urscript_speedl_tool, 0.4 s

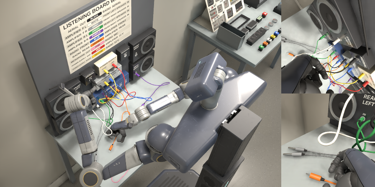R -112 1531 866, -19 86 -47, -93 1 37, 13, tips 17 28 106, 17 67 108, 6 44 74, -10 40 66, -22 39 60. L -194 1164 922, 50 23 83, 40 -92 1, 12, tips 18 -28 106, 18 -67 108, 7 -44 74, -10 -40 66, -21 -39 59. Base. Camera 1571, 2 79 62, 100 -2 0

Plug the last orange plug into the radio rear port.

speedl(in_tool([0.005, 0.006, 0.018, -0.01, 0.00, -0.02]), a=5) # right
rq_move(221) # right
set_thumb([0.000, 0.000, 0.000]) # right
set_index([0.000, 0.000, 0.000]) # right
set_middle([0.000, 0.000, 0.000]) # right
set_ring([0.000, 0.000, 0.000]) # right
set_little([0.000, 0.000, 0.000]) # right
speedl(in_tool([0.001, -0.001, 0.000, 0.00, 0.00, 0.00]), a=5) # left
rq_move(223) # left
set_thumb([0.000, 0.000, 0.000]) # left
set_index([0.000, 0.000, 0.000]) # left
set_middle([0.000, 0.000, 0.000]) # left
set_ring([0.000, 0.000, 0.000]) # left
set_little([0.000, 0.000, 0.000]) # left
set_base([0.000, 0.000, 0.000])
